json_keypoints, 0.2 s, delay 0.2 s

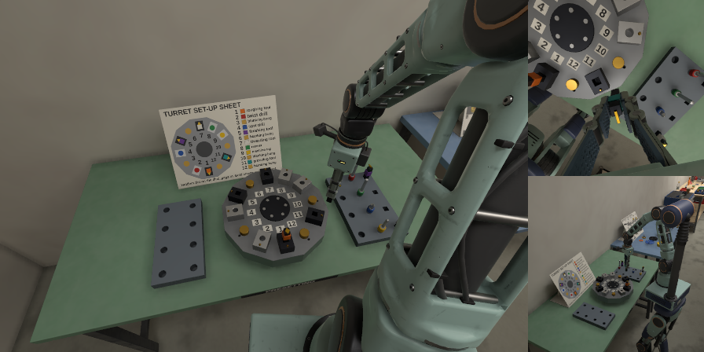R 430 -46 178, 0 0 -100, 90 -44 1, 19. Base. Camera -2 138 723, 65 2 -76, 3 -100 0
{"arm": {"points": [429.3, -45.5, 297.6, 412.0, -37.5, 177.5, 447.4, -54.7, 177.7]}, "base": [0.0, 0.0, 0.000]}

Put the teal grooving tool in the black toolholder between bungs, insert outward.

{"arm": {"points": [405.6, -6.3, 274.1, 392.0, -2.6, 154.1, 419.3, -10.8, 154.1]}, "base": [-0.2, 0.0, 0.000]}
